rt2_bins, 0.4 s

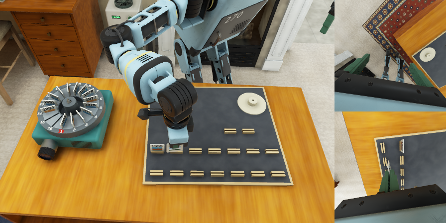R 438 -576 169, 0 0 -100, -89 46 0, 2. L 407 145 284, 0 0 -100, 0 -100 0, 110. Base. Camera 736 -804 818, -50 34 -80, 56 83 0

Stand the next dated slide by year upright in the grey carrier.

0 77 87 137 129 128 150 254 128 128 128 128 128 128 0 128 128 128
